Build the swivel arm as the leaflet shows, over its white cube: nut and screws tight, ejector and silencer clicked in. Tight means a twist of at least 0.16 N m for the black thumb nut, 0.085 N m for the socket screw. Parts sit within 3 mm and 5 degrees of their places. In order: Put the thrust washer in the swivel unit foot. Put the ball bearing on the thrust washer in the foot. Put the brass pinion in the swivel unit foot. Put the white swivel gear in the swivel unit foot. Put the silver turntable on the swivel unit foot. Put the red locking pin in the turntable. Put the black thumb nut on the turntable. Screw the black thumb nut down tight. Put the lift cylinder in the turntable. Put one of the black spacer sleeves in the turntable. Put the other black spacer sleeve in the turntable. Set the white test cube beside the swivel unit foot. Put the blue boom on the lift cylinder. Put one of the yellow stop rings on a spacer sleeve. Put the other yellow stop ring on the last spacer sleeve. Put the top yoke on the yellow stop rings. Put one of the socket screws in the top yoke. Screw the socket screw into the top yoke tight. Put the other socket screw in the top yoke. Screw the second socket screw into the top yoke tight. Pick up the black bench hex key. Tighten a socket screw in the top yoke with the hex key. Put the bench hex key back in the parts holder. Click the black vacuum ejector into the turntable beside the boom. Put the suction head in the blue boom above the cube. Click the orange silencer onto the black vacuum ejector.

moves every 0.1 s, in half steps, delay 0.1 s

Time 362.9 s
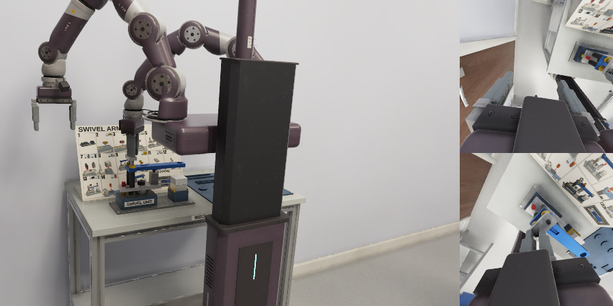C513 R418590592500600500494500600015e467483595 L366565558500600499586500551094e411454554

R504498501502392499500
R502500499500392500500
R502500499500392500500
R503498501500390500500
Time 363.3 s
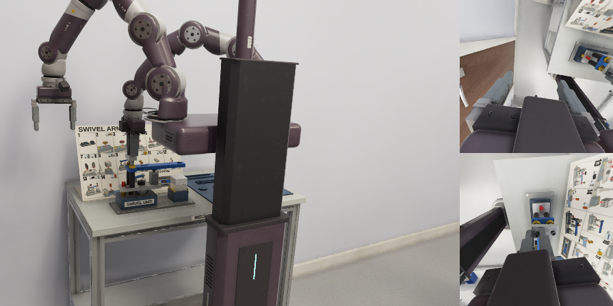C513 R418590592500600500423500563015e467483595 L366565558500600499586500551094e411454554

R504498499500390500500
R504498499500392500500
R502498499500392500500
R503498501500390500500
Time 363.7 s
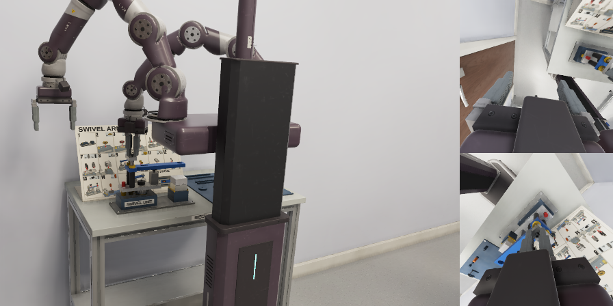C513 R418590592500600500400500496015e467483595 L365565558500600499586500551094e411454554

R503498501500390500500
R502498499500390500500
R502498499500394500500
R504498499501412502500
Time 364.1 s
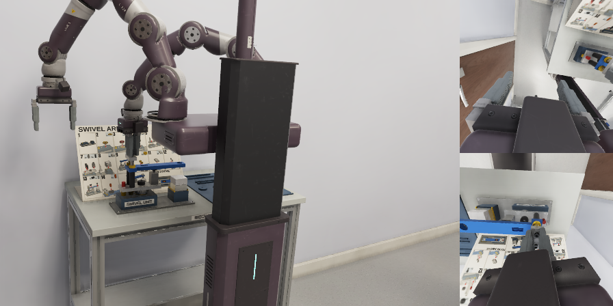C513 R418590592501600500436500423015e467483596 L365565558500600499586500551094e411454554

R504498499501438502485
R502498499500488500500
R502498499500538500500
R502498499500578500500e494496500 Le497504499
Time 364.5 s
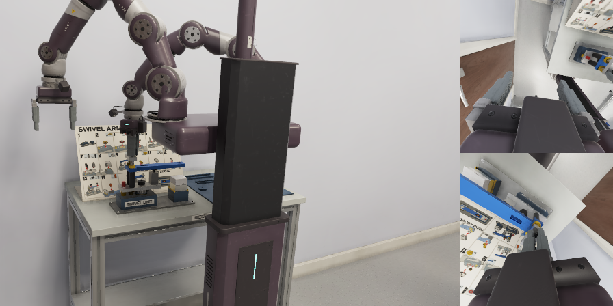C513 R418590592500600500474500403009e467483595 L366565558500600499586500551094e411454554

R502498499500606500500
R502498499501616502500
R503500501501618502500
R503500501500616500500
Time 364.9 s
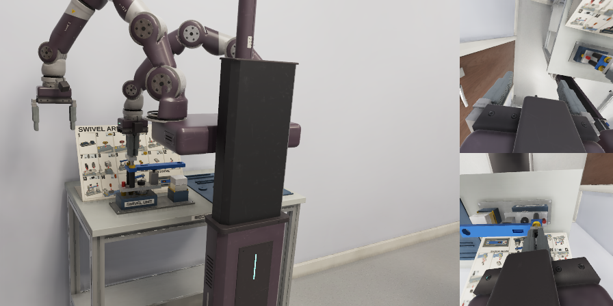C513 R418590592500600500411500454008e467483595 L365565558500600499586500551094e411454554

R503500501500618500500
R504500501500618500500
R504500501500618500500
R504500501500618500500
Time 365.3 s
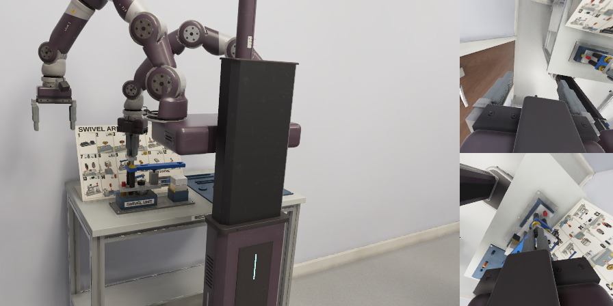C513 R418590592500600500409500541008e467483595 L365565558500600499586500551094e411454554

R504500501500618500500
R504500501500618500500
R504500499500618500500
R504500499500618500500
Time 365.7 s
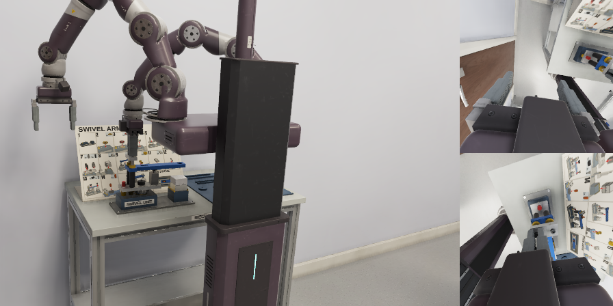C513 R418590592500600500475500597008e467483595 L366565558500600499586500551094e411454554

R504500501500618500500
R504500501500618500500
R504500499500618500500
R504500499500618500500
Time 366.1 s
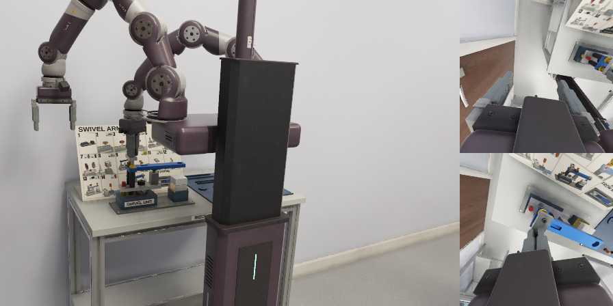C513 R418590592500600500551500586008e467483595 L365565558500600499586500551094e411454554

R504500499500618500500
R504500499500618500500
R504500499500616500500
R502500499500618500500
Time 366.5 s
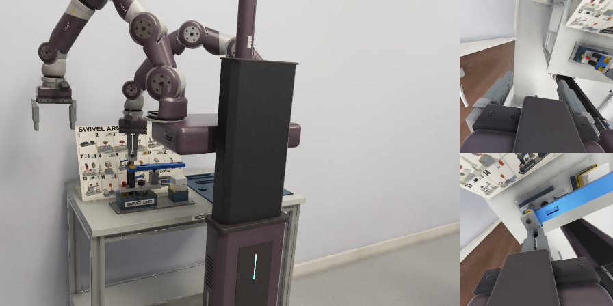C513 R418590592500600500599500514008e467483595 L366565558500600499586500551094e411454554

R502500499500618500500
R502500499501618502500
R502500499501614502500
R502500499500594500500
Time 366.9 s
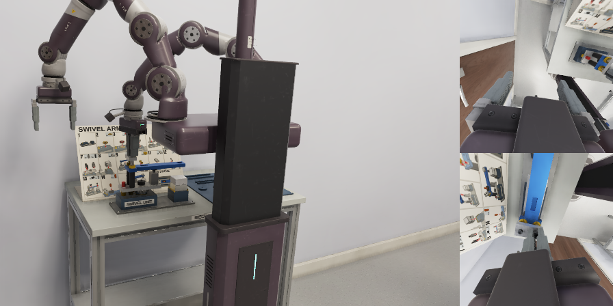C513 R418590592500600500565500424008e467483596 L366565558500600499586500551094e411454554

R502500499500568500500
R502500499501536502500
hold
hold
